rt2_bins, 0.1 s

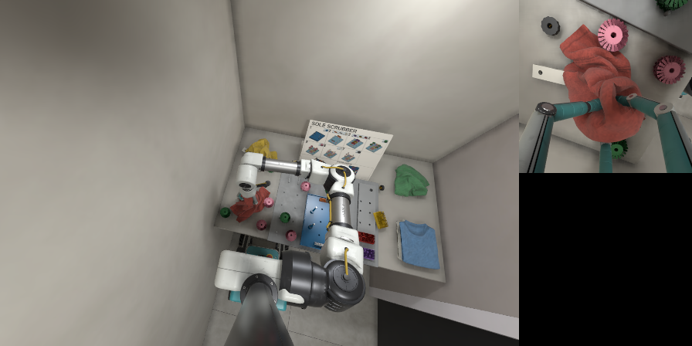R 338 108 889, 0 0 -100, -98 18 0, 6, tips 0 -5 199, 9 5 200, -10 6 200. Base. Camera 44 6 1919, 40 7 -92, 16 -99 0

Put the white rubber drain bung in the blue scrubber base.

0 128 128 133 128 128 128 189 128 128 128 128 128 128 128 128 128 128 128 128
